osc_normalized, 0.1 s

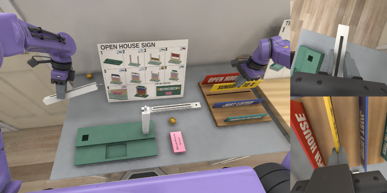R 501 -522 863, 0 0 -100, -100 -1 0, 5. L 485 319 916, -38 34 -86, 92 15 -36, 25. Base. Head -6 56. Camera 121 -8 1384, 56 -6 -83, -10 -99 0

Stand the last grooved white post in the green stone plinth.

[0.000, 0.000, 0.000, 0.000, 0.000, 0.000, 0.99, -0.028, -0.011, -0.001, -0.019, 0.033, -0.107, 0.99, 0.000, 0.000, 0.000, 0.000, 0.000]
